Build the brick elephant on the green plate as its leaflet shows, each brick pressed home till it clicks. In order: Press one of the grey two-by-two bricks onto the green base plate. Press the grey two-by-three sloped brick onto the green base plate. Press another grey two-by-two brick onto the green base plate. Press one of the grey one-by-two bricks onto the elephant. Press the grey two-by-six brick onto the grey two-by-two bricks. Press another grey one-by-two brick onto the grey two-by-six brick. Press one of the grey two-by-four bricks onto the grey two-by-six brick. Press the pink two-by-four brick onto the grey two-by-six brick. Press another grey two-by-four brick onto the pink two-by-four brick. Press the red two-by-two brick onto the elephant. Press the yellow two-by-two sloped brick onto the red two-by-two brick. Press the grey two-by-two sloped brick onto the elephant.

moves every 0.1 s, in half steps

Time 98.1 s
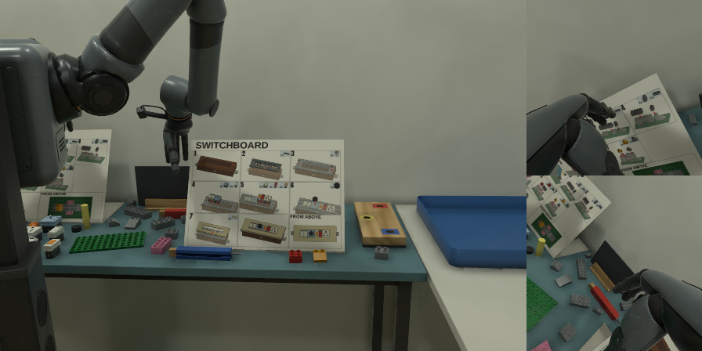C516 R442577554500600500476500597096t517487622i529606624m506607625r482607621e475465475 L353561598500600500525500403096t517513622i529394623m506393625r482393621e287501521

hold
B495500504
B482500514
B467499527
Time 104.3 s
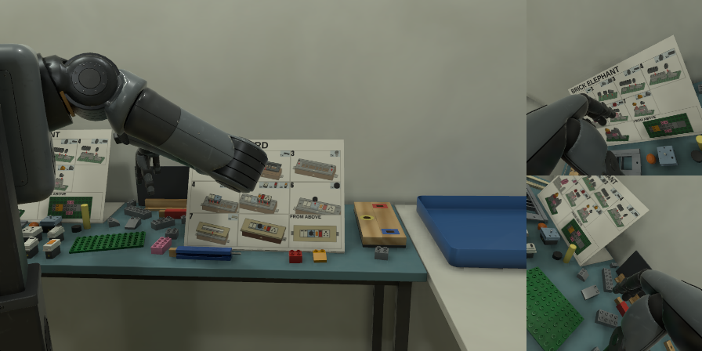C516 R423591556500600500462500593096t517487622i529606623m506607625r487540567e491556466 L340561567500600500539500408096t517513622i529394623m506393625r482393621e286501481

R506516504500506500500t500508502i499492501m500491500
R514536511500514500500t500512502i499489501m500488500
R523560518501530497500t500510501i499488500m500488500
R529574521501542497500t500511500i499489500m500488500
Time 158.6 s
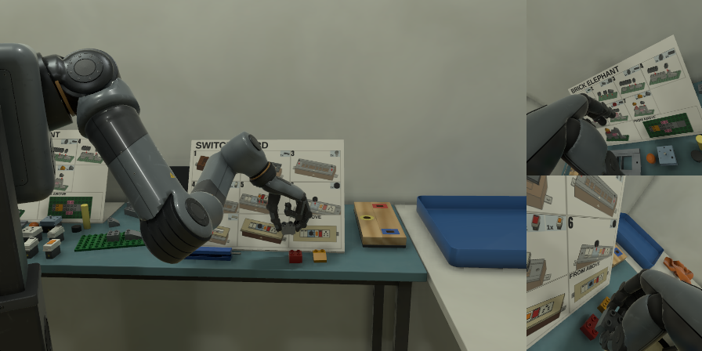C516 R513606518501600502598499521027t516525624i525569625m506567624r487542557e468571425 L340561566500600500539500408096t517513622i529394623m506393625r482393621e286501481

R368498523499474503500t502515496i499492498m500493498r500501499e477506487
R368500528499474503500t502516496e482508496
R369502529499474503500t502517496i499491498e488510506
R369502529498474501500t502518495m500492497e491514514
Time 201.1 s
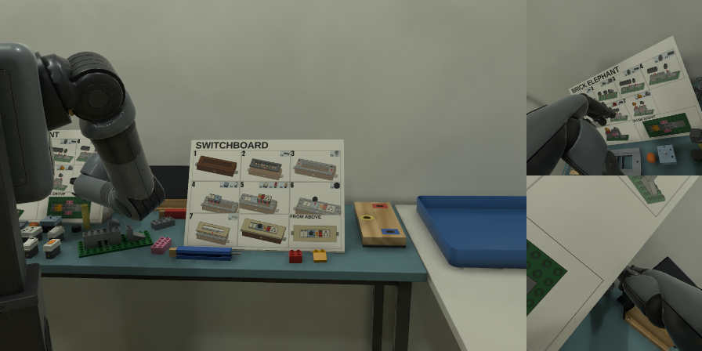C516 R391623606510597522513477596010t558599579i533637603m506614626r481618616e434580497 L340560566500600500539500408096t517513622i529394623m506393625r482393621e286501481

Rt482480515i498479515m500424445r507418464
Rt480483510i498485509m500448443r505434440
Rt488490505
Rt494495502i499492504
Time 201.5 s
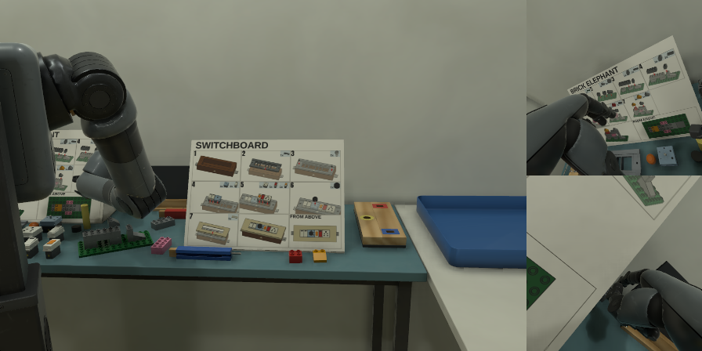C516 R392622609510597523512476596000t539581593i530616618m506539574r487537572e434580498 L340561567500600500539500408096t517513622i529394623m506393625r482393621e286501481

Rt497498501m500500494r500501494
R501502502m500501495
R500506509
R498512514
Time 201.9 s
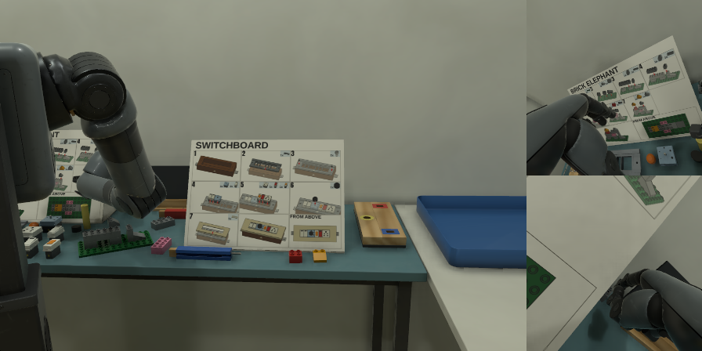C516 R392623609510597523511476596000t535578595i529610621m506540565r487538559e434579499 L340561567500600500539500408096t517513622i529394623m506393625r482393621e286501481

R497516513
R498518510
R498518505
R500514500
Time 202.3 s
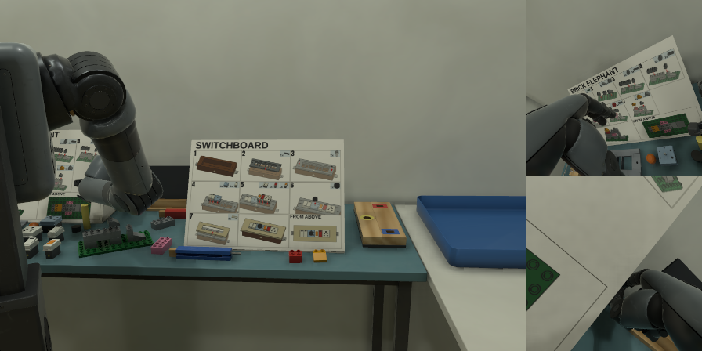C516 R392627611510597523511476596000t535578595i530610621m506540565r487538559e432578500 L340561567500600500539500408096t517513622i529394623m506393625r482393621e286501481

R502506499
hold
hold
hold
hold
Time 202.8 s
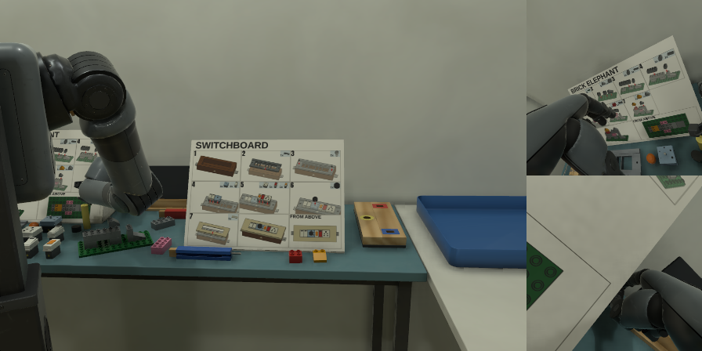C516 R392627611510597523511476596000t535578595i530611620m506540565r487538559e432578500 L340561566500600500539500408096t517513622i529394623m506393625r482393621e286501481

R501504502
Ri500498500
hold
R501504497i500498501
R501504488i500497501
R501504479
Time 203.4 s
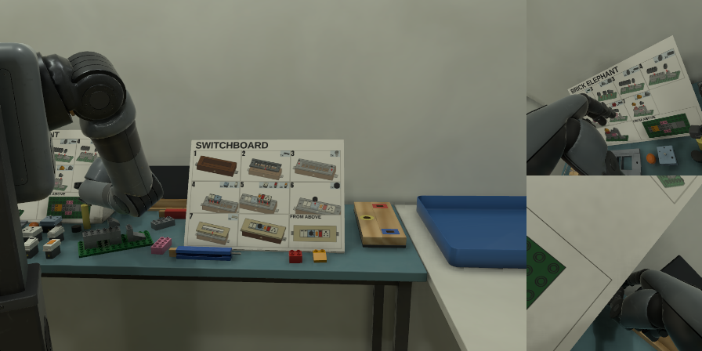C516 R392628610510597524511475596000t535578595i530612620m506540565r487538559e432579500 L340561567500600500539500408096t517513622i529394623m506393625r482393621e286501481

R501504475
R501504472i500496502
R504504469
R506504468
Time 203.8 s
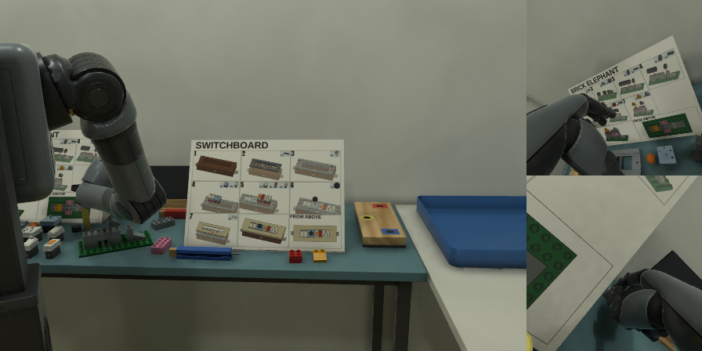C516 R392627604510597524511475596000t535578595i530612620m506540565r487538559e435581495 L340561566500600500539500408096t517513622i529394623m506393625r482393621e286501481

R508504467i499495502
R511506465
R511506465i499495502
R512504467
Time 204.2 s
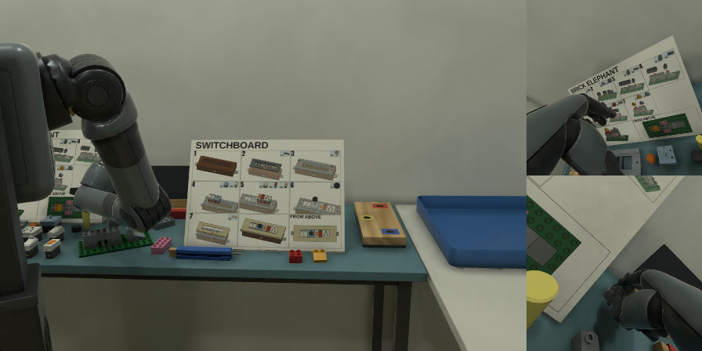C516 R394627597510597524511475596000t535578595i530611620m506540565r487538559e438584489 L340561566500600500539500408096t517513622i529394623m506393625r482393621e286501481

R513504469i499494502
R512506471
R510506477
R507506483
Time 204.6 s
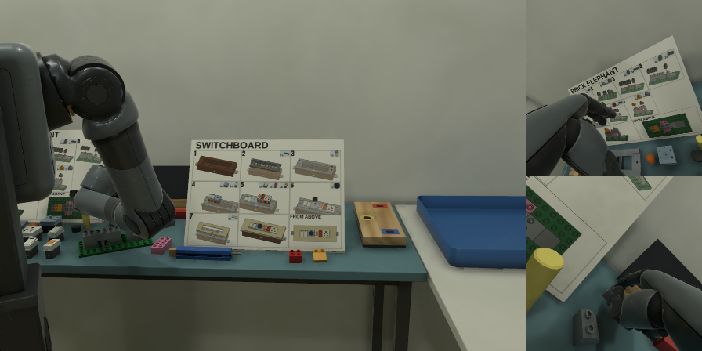C516 R396627591510597524511475596000t535578595i530611620m506540565r487538559e441585484 L340561566500600500539500408096t517513622i529394623m506393625r482393621e286501481

R504506491
hold
Ri499494502
hold
R502502499
R500496500
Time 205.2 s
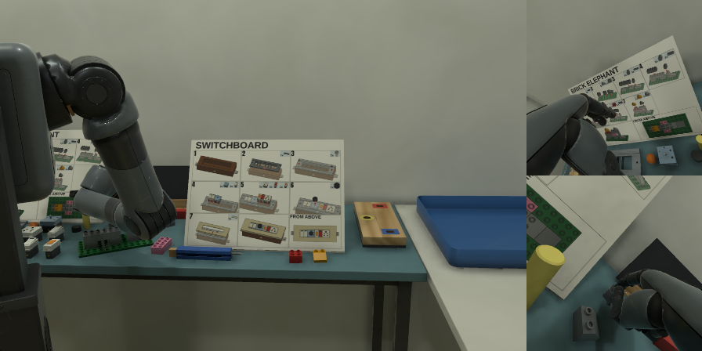C516 R396627591510597524511475596000t535578595i530610620m506540565r487538559e442586483 L340561566500600500539500408096t517513622i529394623m506393625r482393621e286501481

R501486502
R499470503
R499456516498492501500i500500501
R500452540496480502500i500504499
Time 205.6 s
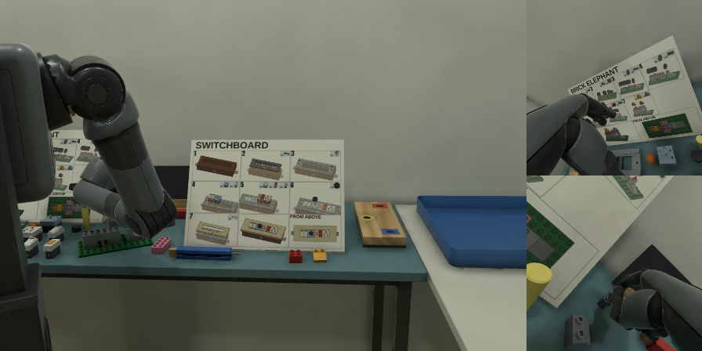C516 R396623591509597523510476597000t535578595i529605622m506540565r487538559e442585484 L340561567500600500539500408096t517513622i529394623m506393625r482393621e286501481

R502458553492458502500i500504498
R504476547485434501500i500503498
R504486538483422502500e574438565
R503488532485420501500i500501500e566424572
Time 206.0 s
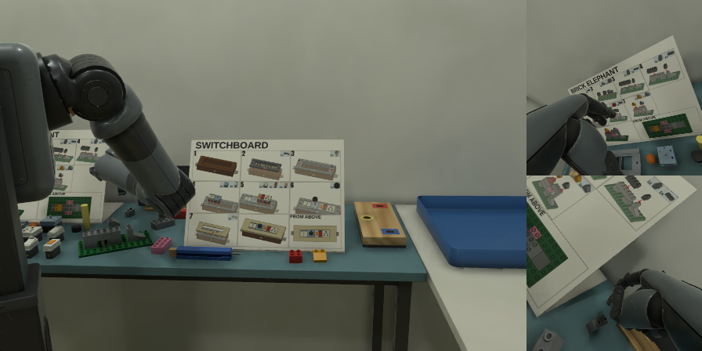C516 R396616601501599517474484595000t535578595i529609621m506540565r487538559e453576497 L340561567500600500539500408096t517513622i529394623m506393625r482393621e286501481

R505490531486420498500e542418577
R504492534485420497500e507418584
R503494532487422496500e472430582
R503500528488432495500
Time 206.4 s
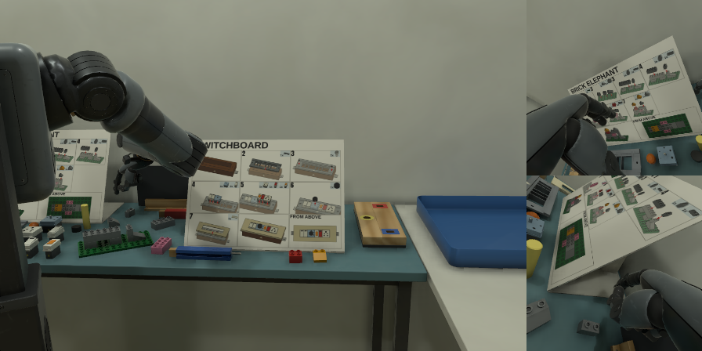C516 R397614609498600504419496559000t535578595i530610621m506540565r487538559e455559514 L340561567500600500539500408096t517513622i529394623m506393625r482393621e286501481

R502506517491448496500
R502508504495466498500
R503508496499482498500
R503504496499492498500
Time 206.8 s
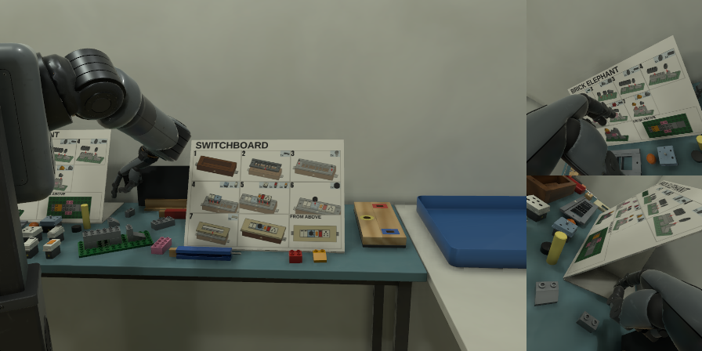C516 R397616610500600500406500534000t535578595i530610621m506540565r487538559e446554522 L340561567500600500539500408096t517513622i529394623m506393625r482393621e286501481

hold
hold
hold
R500500500t500499501
Rt499488513i500499501m500499509
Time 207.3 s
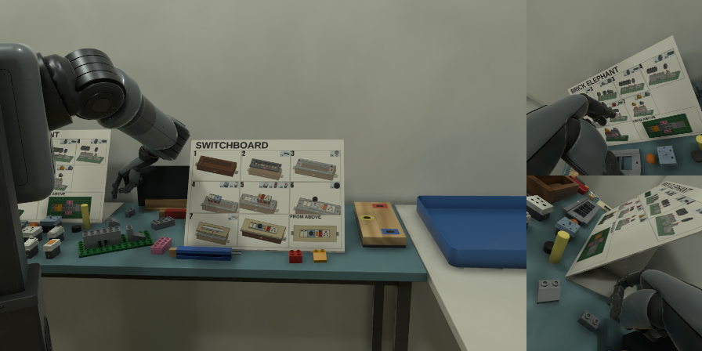C516 R397616610500600499406500533000t535578595i530610621m506540565r487538559e445553522 L340561567500600500539500408096t517513622i529394623m506393625r482393621e286501481

Rt495459528i500498502m500506533r500500502
Rt488432528i500497502m500532553r500501504
Rt485428515i500497502m500565548r500501505
Rt487447500m500560525r500502504
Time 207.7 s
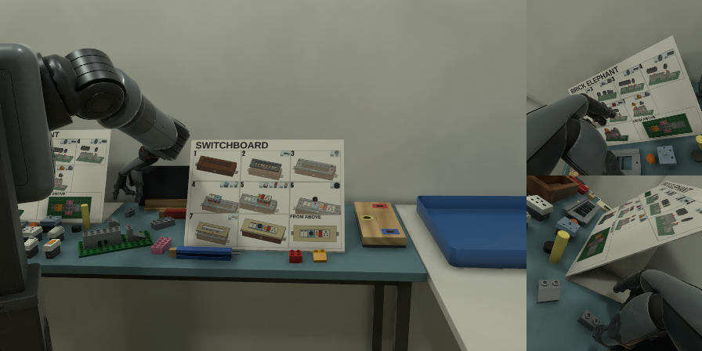C516 R397616610500600500406500533057t525515627i529607623m506570620r487538563e445553522 L340561567500600500539500408096t517513622i529394623m506393625r482393621e286501481

Rt492472495m500534504r500502504
Rm500513499
hold
Rm500503500
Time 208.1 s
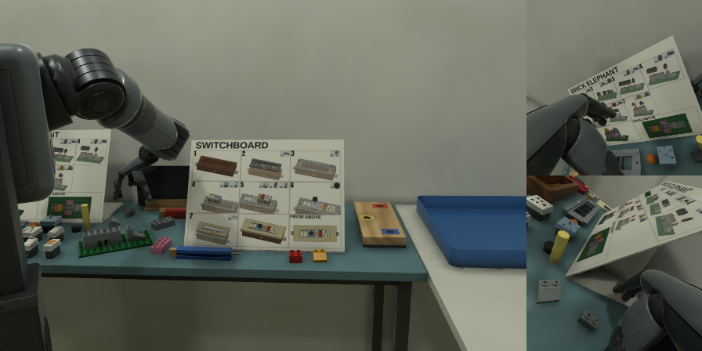C516 R397616610500600500406500533096t517488622i529607623m506607625r487540567e445553522 L340561567500600500539500408096t517513622i529394623m506393625r482393621e286501481

Rt500501500i500496501m500499500
R499502494t500506502i499489502m500493500
R496508488t500511502i499485501m500488500
R494518480500502500500t500515501i499488500m500488500
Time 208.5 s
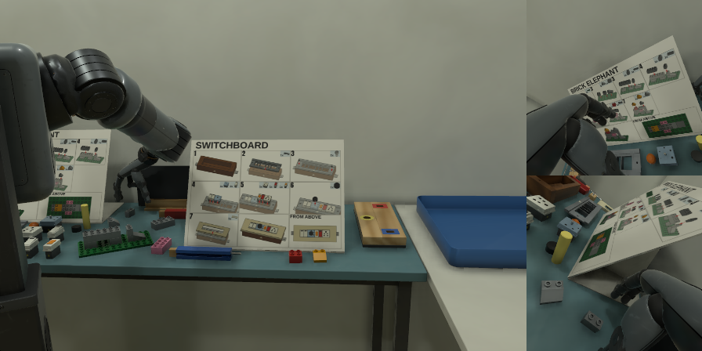C516 R397618609500600500406500533083t517496624i528593625m506598625r487540567e446554521 L340561567500600500539500408096t517513622i529394623m506393625r482393621e286501481

R491530473500504500500t500512500i499490500m500488500
R492538480t500509499i499489500m500488500
R495540491t500510500i499488500m500488500
R498532496t500513500i499490500m500488500
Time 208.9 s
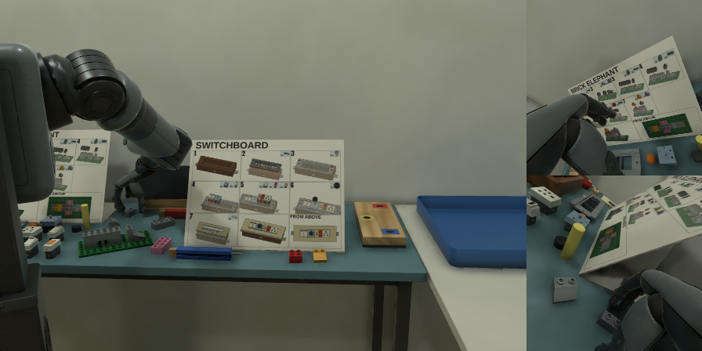C516 R395625605500600500406500535059t517508624i527581625m506585625r487540567e447558518 L340561566500600500539500408096t517513622i529394623m506393625r482393621e286501481

R499520498i500495500m500495500
R500510500t500503500m500495500
Rt500502500m500497500
R502502499t500502500i500497500m500497500r500500499
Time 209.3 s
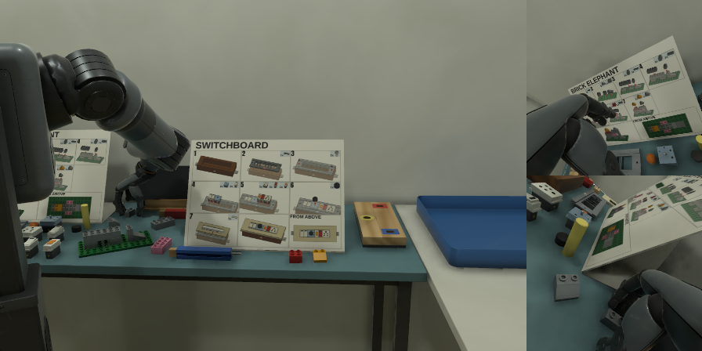C516 R395627605500600500406500535044t517516624i526576625m506577625r487540567e446558518 L340561566500600500539500408096t517513622i529394623m506393625r482393621e286501481

Rt500510499i500494499m500495499r500500497
Rt499501500i500498500m500499500r500499500
R500500500t500504500i500495500m500495500r500500501
R499496498t500503500i500496500
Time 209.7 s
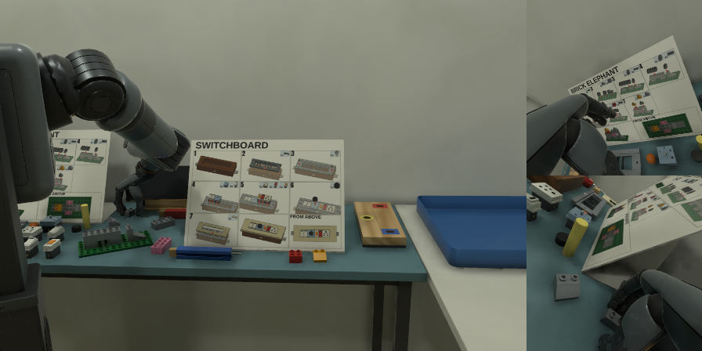C516 R395627605500600500406500535035t517521624i526572625m506574624r487540566e446559518 L340561567500600500539500408096t517513622i529394623m506393625r482393621e286501481

R499496498i500495500m500495500
Rt500504500i500495500m500495500
Rt500504500i500495500m500495500
R500498500t500504500i500495500m500495500
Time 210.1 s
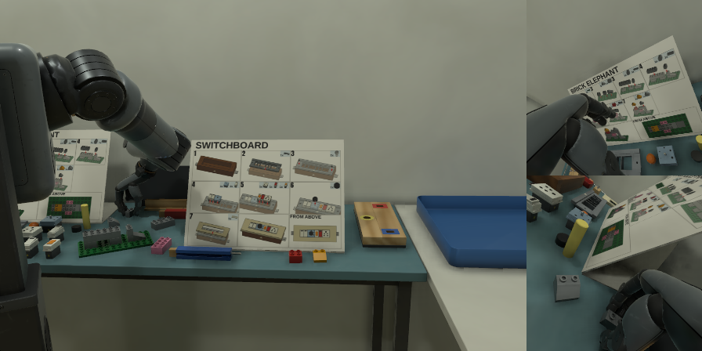C516 R395627605500600500406500535022t517527624i525565625m506566624r487540567e446559518 L340561567500600500539500408096t517513622i529394623m506393625r482393621e286501481

Rt500504500i500495500m500495500
R500498500t500504500i500495500m500495500
R500486500t500504500i500495500m500495500
R500466500500498500500t500504500i499495500m500495500
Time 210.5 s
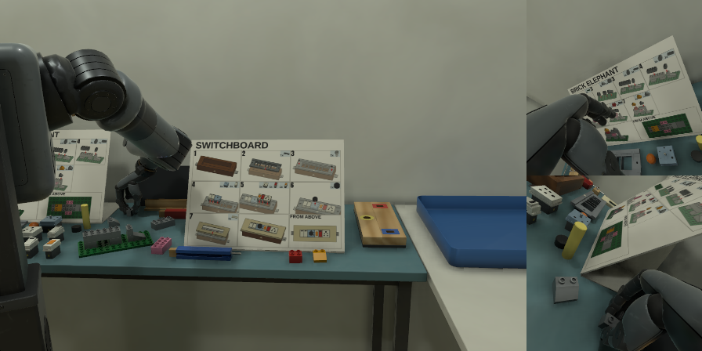C516 R395625605500600500406500535014t517530624i525560625m506561625r487540567e447558518 L340561567500600500539500408096t517513622i529394623m506393625r482393621e286501481

R502434495500492500500t500502500i500498500m500499500
R503404487500484500500t501518494i499491496m500493496r500500498
R508390476500478500500t504533486i499484493m500486492r500500497
R512392458498474501500t506540479i498480491m500482490r500500497e554466495
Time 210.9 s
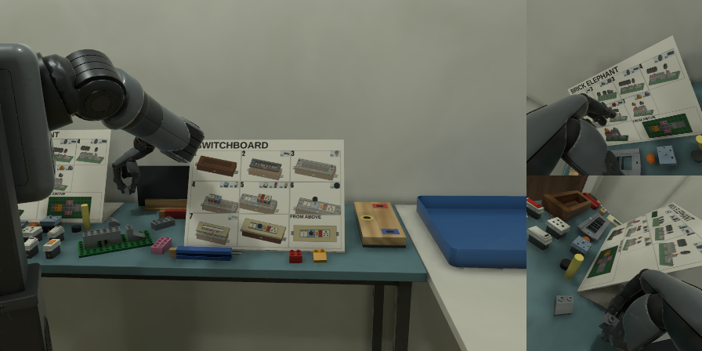C516 R396607602500600500403500525010t517532623i525558625m506559624r487540565e454554518 L340561567500600500539500408096t517513622i529394623m506393625r482393621e286501481

R516412440498472501500i498480491r500500497
R522434425498470501500i498478490m500481490r500500497
R526456410498468501500r500500497
R529476395498466501500r500500497
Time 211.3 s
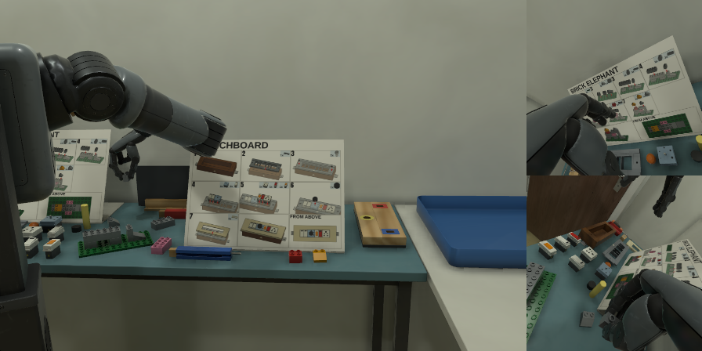C516 R401591584500600501400500499009t517534623i525559625m506559624r487540561e468550512 L340561567500600500539500408096t517513622i529394623m506393625r482393621e286501481

R530498388498466501500
R531514390496466502500r500501497
R529536399496468500500
R524558416497472499500
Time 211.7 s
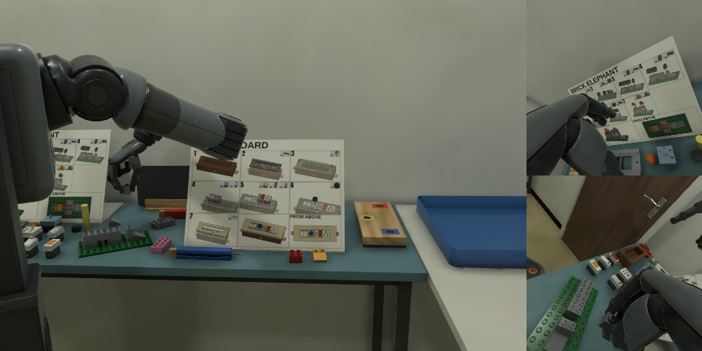C516 R407595563500600501402500478009t517534623i525559625m506559624r487541558e481549500 L340561566500600500539500408096t517513622i529394623m506393625r482393621e286501481

R516572440498478501500r500501499
R509578461498482501500
R503566480497488499500
R501544493499494498500
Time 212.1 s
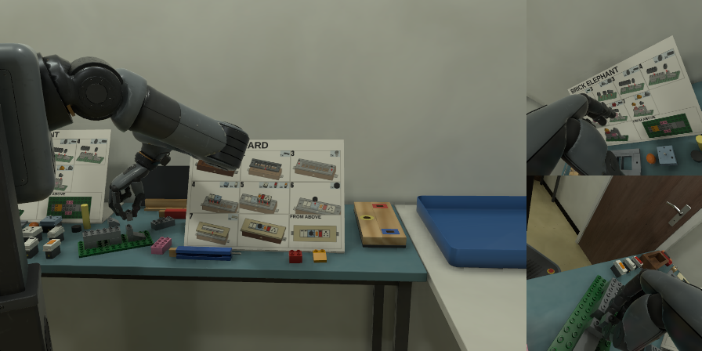C516 R409611554500600500407500464009t517534623i525559625m506559624r487542557e482553495 L340561567500600500539500408096t517513622i529394623m506393625r482393621e286501481

R500522500500498500500
hold
hold
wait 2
R501500497
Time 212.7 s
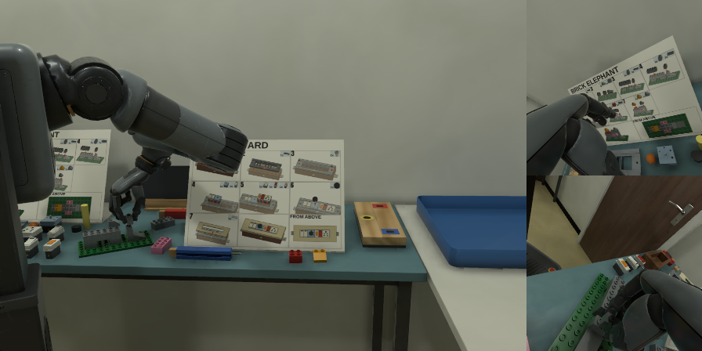C516 R409613554500600500407500464009t517534623i525559625m506559624r487542557e481554495 L340561567500600500539500408096t517513622i529394623m506393625r482393621e286501481

R501502493500498500500
R500502491
R500502491500498500500
R499504494
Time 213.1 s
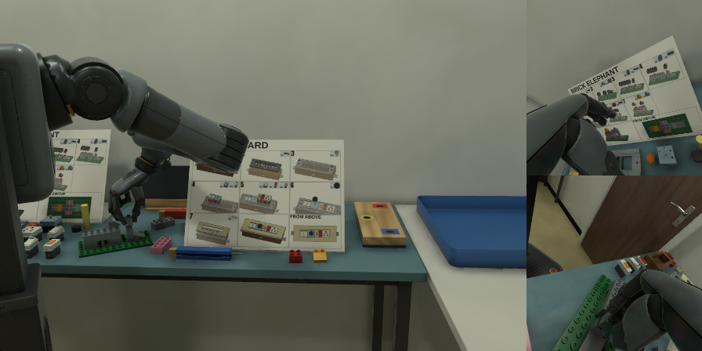C516 R409613552500600500407500463009t517534623i525559625m506559624r487542557e481554494 L340561567500600500539500408096t517513622i529394623m506393625r482393621e286501481

R497506499
R496504500
R496502500
R499502498
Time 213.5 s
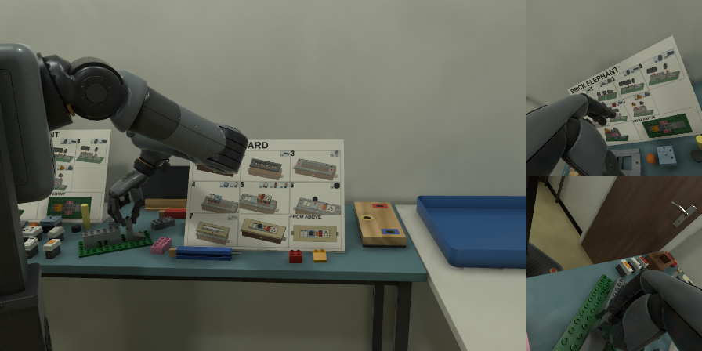C516 R409614552500600500407500463009t517534623i525559625m506559624r487542557e481555494 L340561567500600500539500408096t517513622i529394623m506393625r482393621e286501481

R503502496
R505502497
R505502502
R502502504
